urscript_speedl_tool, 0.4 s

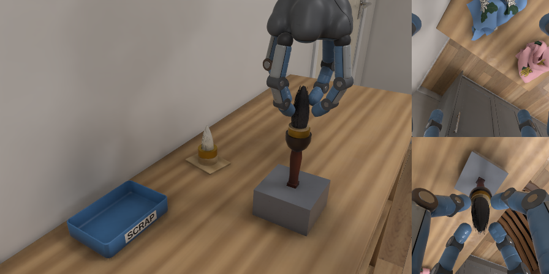R 158 228 568, 0 100 -1, 64 -1 -77, 45, tips 0 -32 179, 33 0 179, 0 32 179, -34 0 179. L -400 165 127, 0 100 0, 68 0 73, 195, tips 0 110 179, 110 0 179, 0 -110 179, -110 0 179. Camera 461, -1 46 89, 100 2 0

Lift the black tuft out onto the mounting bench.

speedl(in_tool([0.002, -0.001, 0.034, 0.00, 0.00, 0.00]), a=5) # right
rq_move(205) # right
set_thumb([0.000, 0.006, -0.003]) # right
set_index([-0.007, 0.000, -0.004]) # right
set_middle([0.000, -0.006, -0.001]) # right
set_ring([0.009, 0.000, -0.004]) # right
speedl(in_tool([0.000, 0.000, 0.000, 0.00, 0.00, 0.00]), a=5) # left
rq_move(0) # left
set_thumb([0.000, 0.000, 0.000]) # left
set_index([0.000, 0.000, 0.000]) # left
set_middle([0.000, 0.000, 0.000]) # left
set_ring([0.000, 0.000, 0.000]) # left
